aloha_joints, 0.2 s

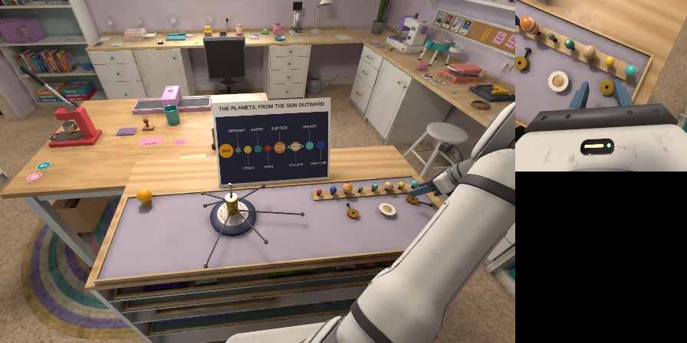R joints 56 41 88 38 55 72, 494 -446 74, 44 24 -87, 48 -88 0, 46. Torso joints 520. Base. Camera 7 140 658, 73 -8 -67, -11 -99 0
[0.978, 0.710, 1.536, 0.656, 0.956, 1.265, 0.42, 0.520, 0.000, 0.000, 0.000]

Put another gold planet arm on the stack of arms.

[0.978, 0.726, 1.542, 0.665, 0.936, 1.246, 0.42, 0.521, 0.000, 0.000, 0.000]
